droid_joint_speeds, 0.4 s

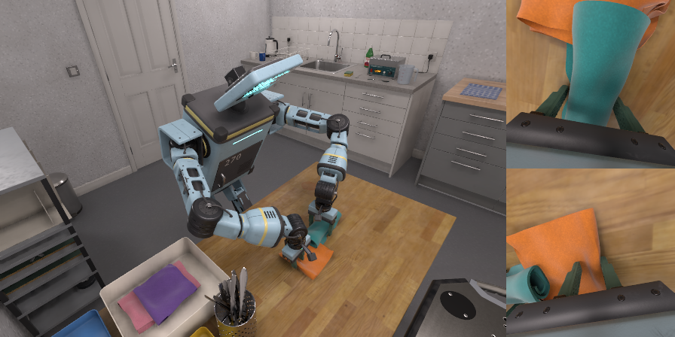R joints 104 29 -104 87 86 -63 60, 522 -115 766, -1 16 -99, -1 -99 -16, 35. L joints 114 20 -119 91 88 -60 -13, 489 94 764, 0 0 -100, -100 -8 0, 81. Torso joints 415. Base. Camera 917 -710 1651, -61 58 -54, 71 70 -4

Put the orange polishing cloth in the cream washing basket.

[-0.02, 0.00, 0.03, -0.02, 0.03, 0.03, -0.03, 0.75, 0.00, 0.00, 0.00, -0.01, 0.00, 0.00, -0.01, 0.34, 0.000, 0.000, 0.000, 0.000]
